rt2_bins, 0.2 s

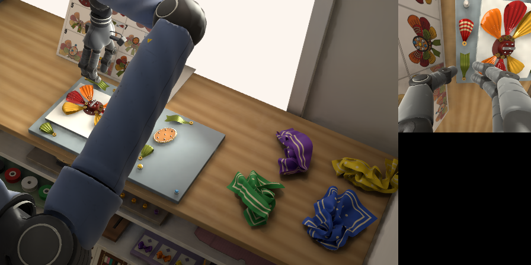R 789 143 71, -10 1 -99, -99 3 10, 31, tips 0 -27 177, 15 26 178, -15 26 178. Camera -436 -730 1416, 63 27 -73, 47 -88 8

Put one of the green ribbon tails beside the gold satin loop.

0 129 126 124 126 136 120 217 128 130 128 128 126 128 128 126 128
